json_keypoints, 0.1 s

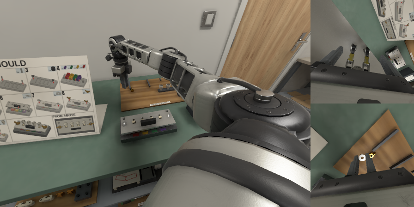R 563 -429 65, 0 0 -100, 33 -94 0, 20. L 434 41 305, 0 0 -100, 0 -100 0, 110. Base. Head -53 40. Camera 91 -68 407, 46 -62 -64, -80 -60 0
{"right": {"points": [562.5, -428.6, 185.4, 555.8, -409.9, 65.4, 569.3, -447.8, 65.5]}, "left": {"points": [434.4, 41.4, 424.7, 434.6, -23.8, 304.8, 434.4, 106.2, 304.7]}, "base": [0.0, 0.0, 0.000], "head": [-0.932, 0.694]}

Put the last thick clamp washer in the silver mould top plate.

{"right": {"points": [531.0, -424.8, 201.4, 525.8, -409.9, 81.5, 535.1, -438.4, 81.3]}, "left": {"points": [434.4, 41.2, 424.6, 434.6, -23.9, 304.6, 434.4, 106.1, 304.5]}, "base": [-0.2, 0.0, 0.000]}
